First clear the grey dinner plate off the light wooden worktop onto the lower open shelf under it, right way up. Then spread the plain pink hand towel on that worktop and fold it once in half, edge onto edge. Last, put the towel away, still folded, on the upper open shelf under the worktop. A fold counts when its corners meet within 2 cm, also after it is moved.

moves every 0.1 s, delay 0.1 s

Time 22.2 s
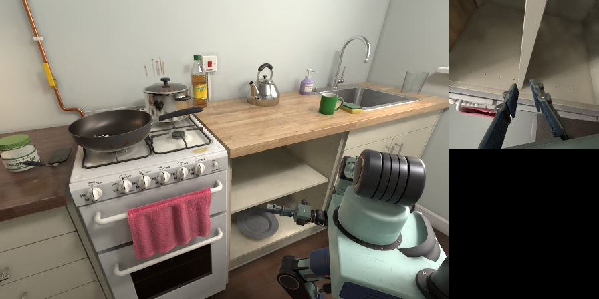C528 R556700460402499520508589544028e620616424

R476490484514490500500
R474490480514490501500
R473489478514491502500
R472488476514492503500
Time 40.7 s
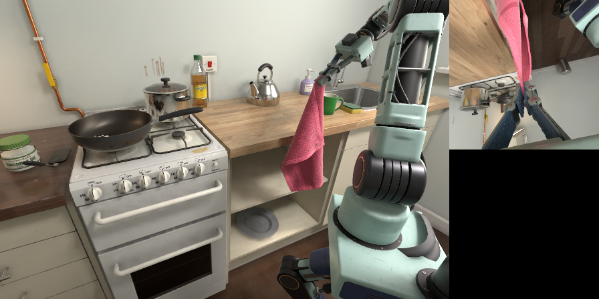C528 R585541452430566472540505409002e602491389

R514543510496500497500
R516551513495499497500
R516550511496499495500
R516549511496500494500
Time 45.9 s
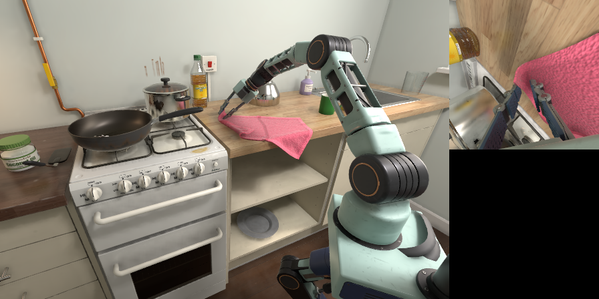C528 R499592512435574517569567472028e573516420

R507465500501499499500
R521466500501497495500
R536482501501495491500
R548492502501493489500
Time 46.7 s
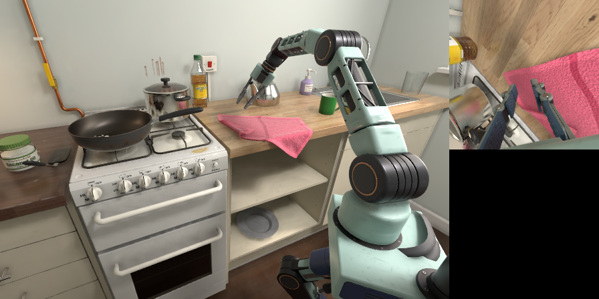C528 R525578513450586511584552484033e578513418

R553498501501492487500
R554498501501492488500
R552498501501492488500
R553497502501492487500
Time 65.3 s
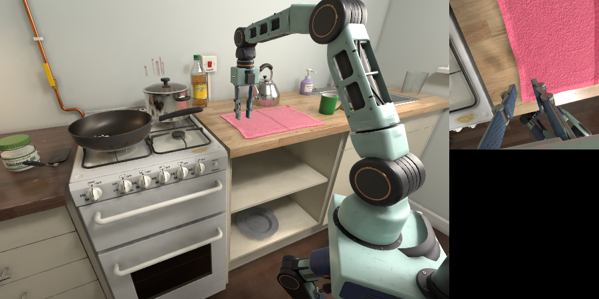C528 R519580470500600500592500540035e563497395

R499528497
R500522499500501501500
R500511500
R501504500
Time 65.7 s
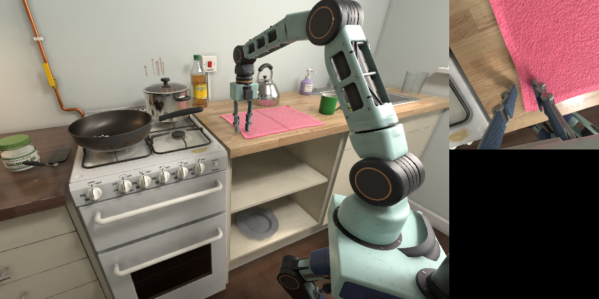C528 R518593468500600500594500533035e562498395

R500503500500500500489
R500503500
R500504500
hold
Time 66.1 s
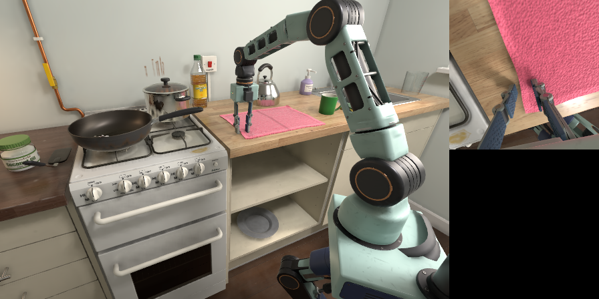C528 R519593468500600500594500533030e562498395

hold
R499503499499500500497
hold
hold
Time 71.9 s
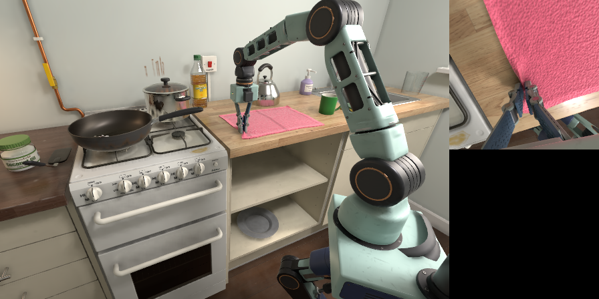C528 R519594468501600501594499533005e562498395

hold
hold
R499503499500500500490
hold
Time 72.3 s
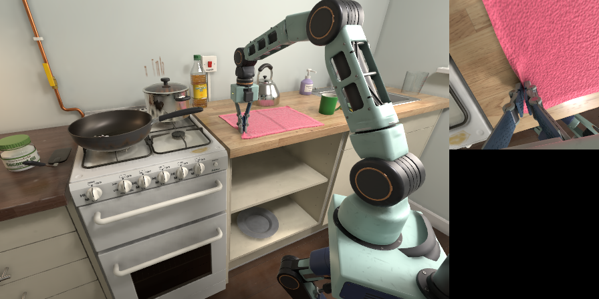C528 R519594468500600500595500533004e562498395

hold
hold
hold
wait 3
R510483504499499500500
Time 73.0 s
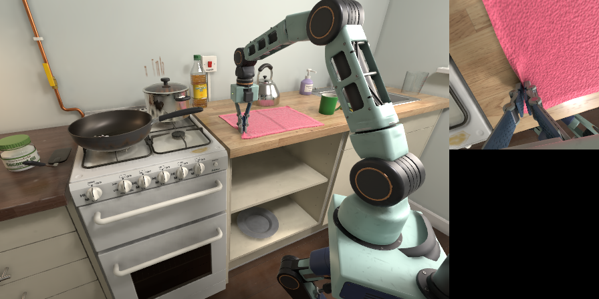C528 R519594468500600501595500533004e562498395

R521463508
R528455511
R530460512
R536466515
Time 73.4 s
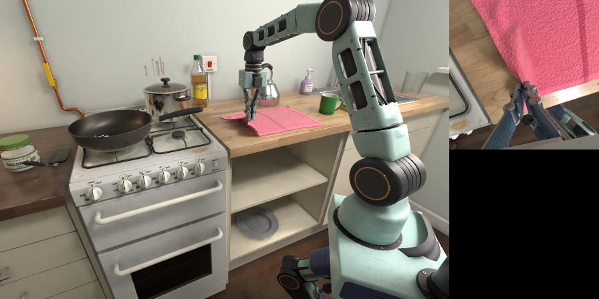C528 R528579472499600500594501534004e566496394

R541472516
R544477518
R546480519500499499500
R546486519
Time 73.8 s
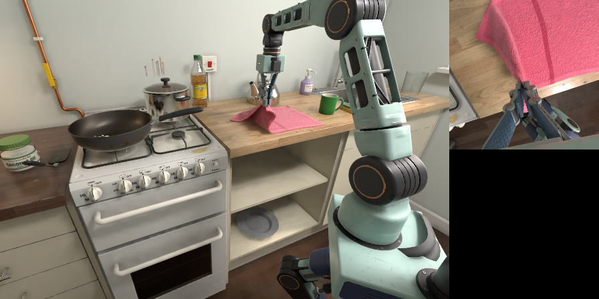C528 R546567479500600500594501534004e572495395

R546492518
R546499519
R545506518
R545514518
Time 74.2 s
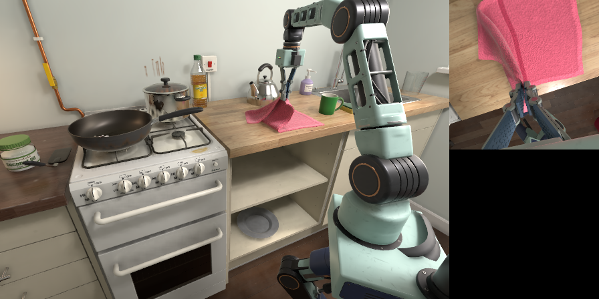C528 R566564488500600500594500535004e578497400

R544518518500499500500
R542522518
R538524516
R534525514
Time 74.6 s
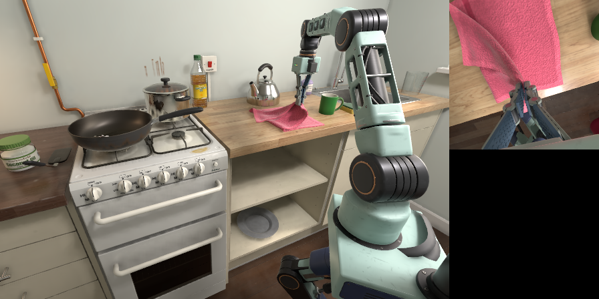C528 R585573496499600499593501536004e584502408

R530525513
R526525511
R523525509
R521524509501499500500
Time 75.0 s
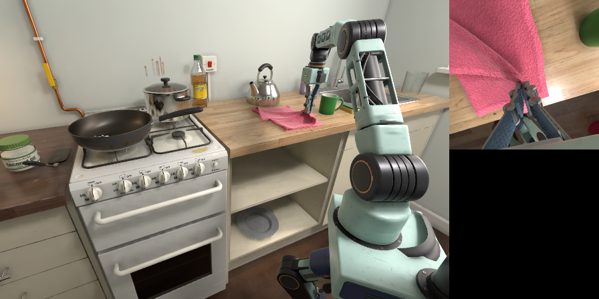C528 R598584501500600499593501536004e589507414

R519523508501499500526
R511514505
R503505501
R500500500
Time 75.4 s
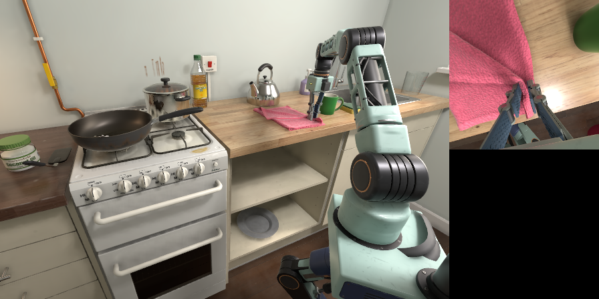C528 R605592504499600500593501536023e592511418

hold
hold
R500497500
R502481501
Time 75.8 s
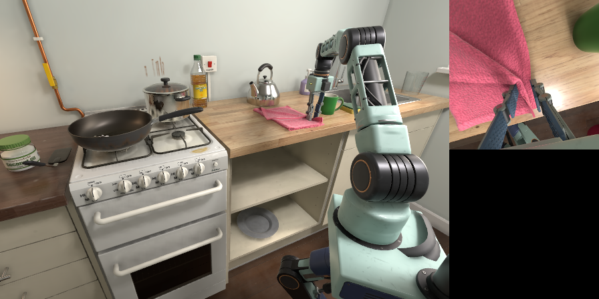C528 R605592504500600500593500537030e592511417

R502466502
R490467501
R475478501500500500503
R461486500
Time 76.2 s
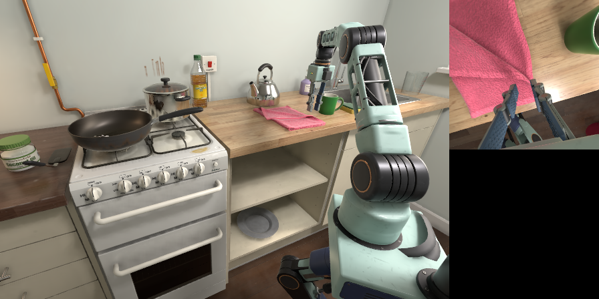C528 R602580505500600500593500537030e592511417

R456490499500499500500
R454493499
R454493499499499500500
R454493499
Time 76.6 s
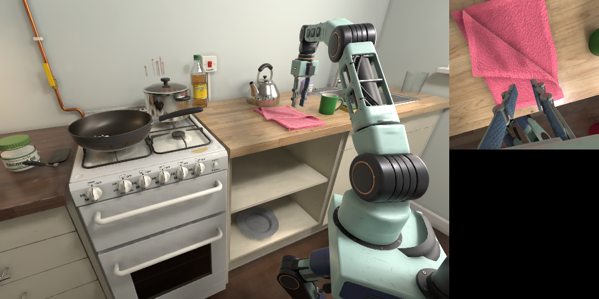C528 R583575504500600500593500538033e584509416

R453493499500499500500
R454493499500499500503
R458493498500499500500
R473496499
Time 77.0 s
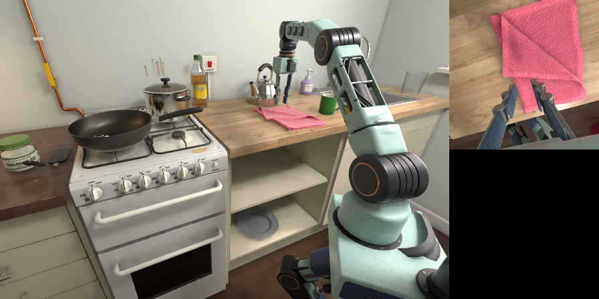C528 R562572504501600500592500539036e576512417

hold
R501500501
hold
hold
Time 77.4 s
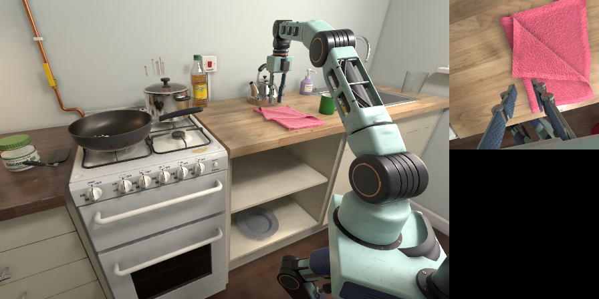C528 R558571503501600500592499539036e573513417

hold
R493518501500497501493
R485535502500494500489
R484540502500494500500
R487536501500495500500
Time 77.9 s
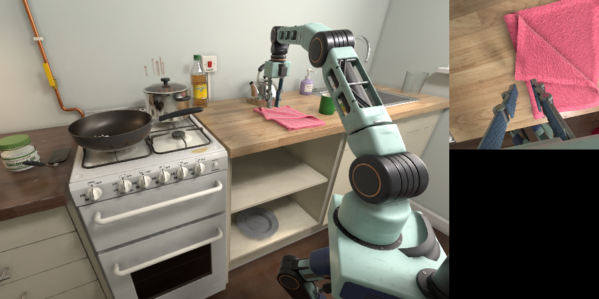C528 R554579504500600500590500543027e572513417

R493530501
R496524501
R500513500
hold
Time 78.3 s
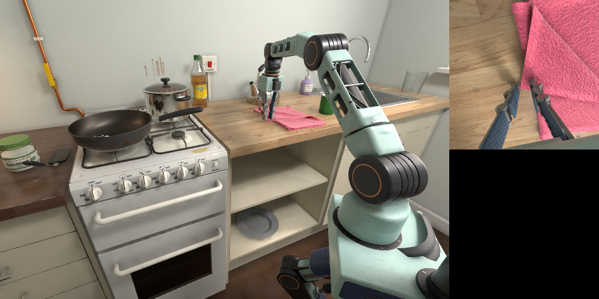C528 R551593504500600500588500547025e570515418

R500506500499500500491
hold
hold
R499506499
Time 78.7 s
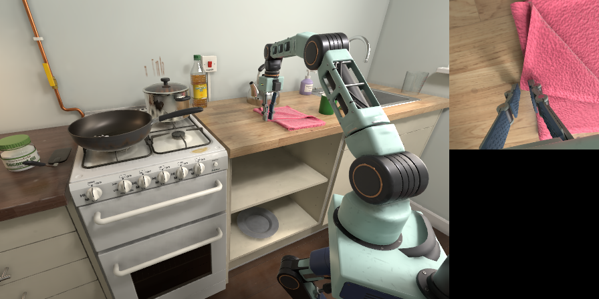C528 R551593504501600500588499547017e569515418

hold
hold
R498506499499500501493
hold
hold
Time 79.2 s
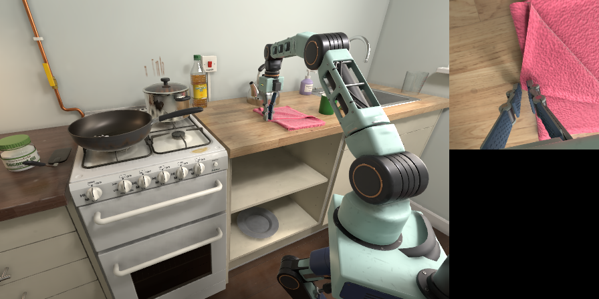C528 R551593504501600501588499547011e569515418

R499506499
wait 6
R499506499499500501495
hold
hold
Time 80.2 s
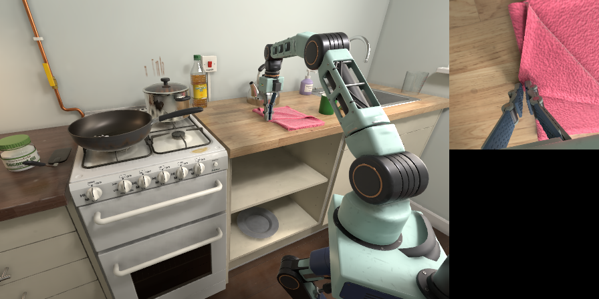C528 R551593504501600501588499547005e570514418

hold
hold
hold
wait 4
R505487507501501501500
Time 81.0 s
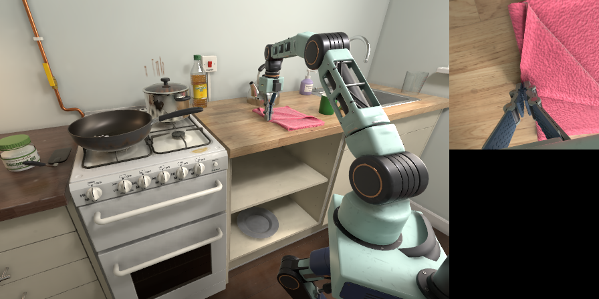C528 R551593504500600501588499547002e570514418

R510469515504502502500
R517461522507502503500
R520465525508503503500
R523472531509504504500
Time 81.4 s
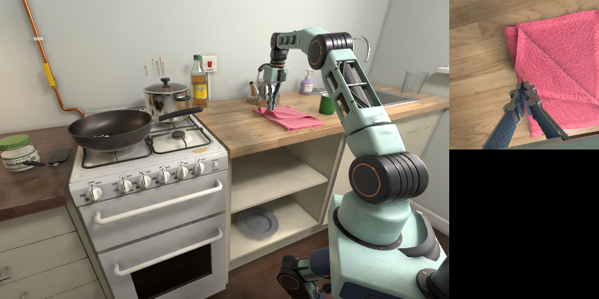C528 R556580511497600508589499545002e573515419

R525478535511504505500
R526486536512504505500
R526494535512504504500
R526505535512504504500
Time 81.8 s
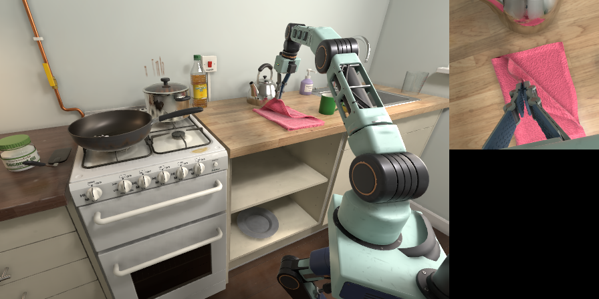C528 R567572526491597524592499540002e579518423

R527513534512504505500
R526519531511504505500
R524522528510504504500
R519524523508503503500
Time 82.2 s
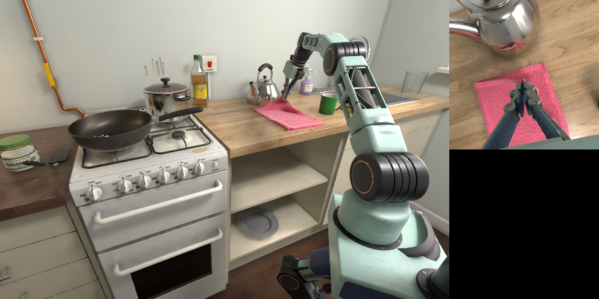C528 R578578541486591539594500534002e587520425

R516525519507503502500
R514525517507503502500
R511522514506502502527
R507514508
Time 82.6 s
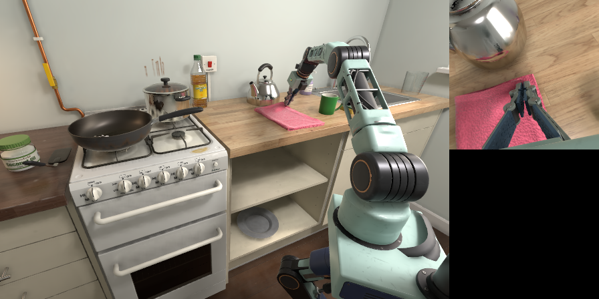C528 R585589549485586549595500530002e591523427

hold
hold
hold
hold
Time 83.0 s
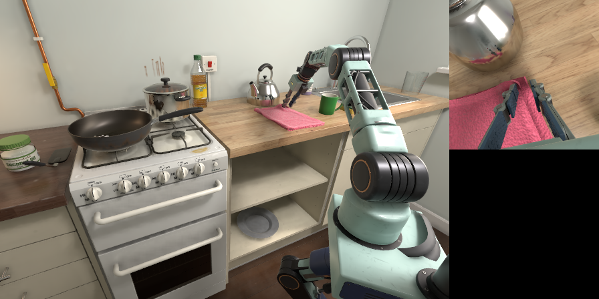C528 R587591550484585551596500530030e592524427

R500497500
R502481501
R504465499498500499508
R504467485494499498500
R501480469491497497515
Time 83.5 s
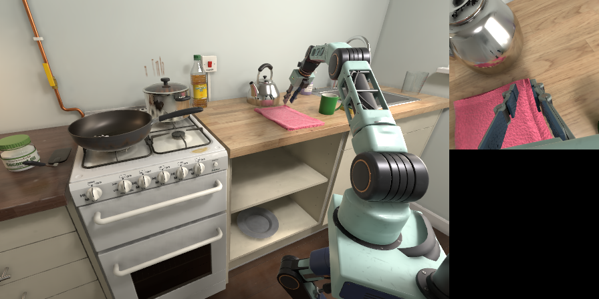C528 R587583550485585550595500530031e592524428

R499488458488496495500
R499492451486496494510
R498494449485497495500
R499494448485497495511
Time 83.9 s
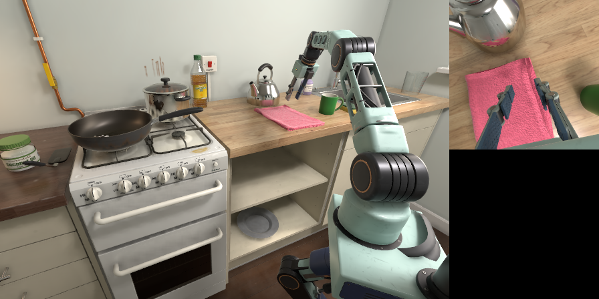C528 R587576534489593534594499535051e590516422

R498494448485496495500e496482484
R498495448485496494511e497485485
R500495449485496494500e495487486
R498495452485496495500
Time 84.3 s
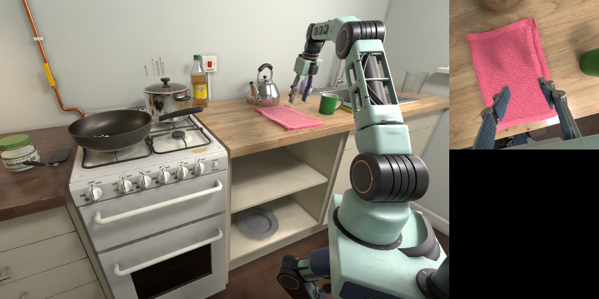C528 R587573511495599514592499539068e588507413

R499496470490498497500
R500500490
hold
hold
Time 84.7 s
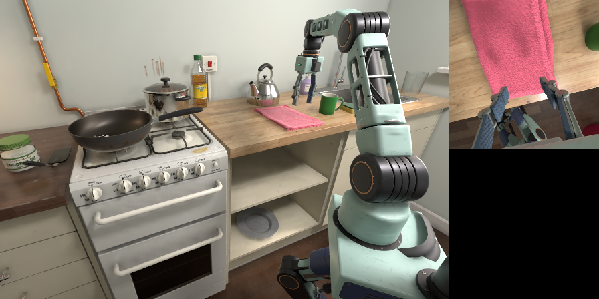C528 R587572498500600501590500543070e587503409

hold
R500500500
R499510499500501500500
R497529497500502500500
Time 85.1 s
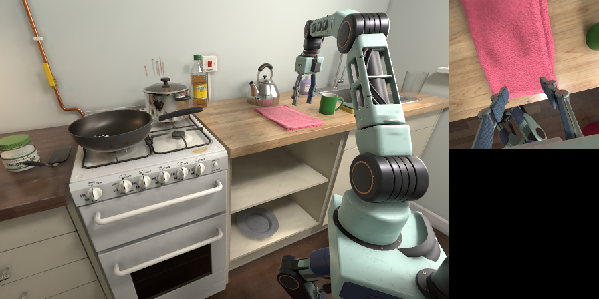C528 R587572498500600500591500542070e587504410

R496539496500502500500
R497535497500502500500
R499528498
R500525499
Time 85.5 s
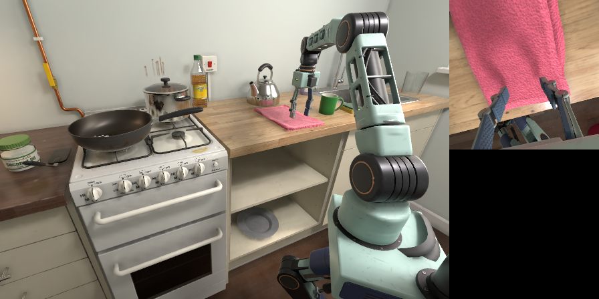C528 R586587496500600500592500539070e586503409

R502519495
R505508486500499500500
R509503478500498500500
R510503477
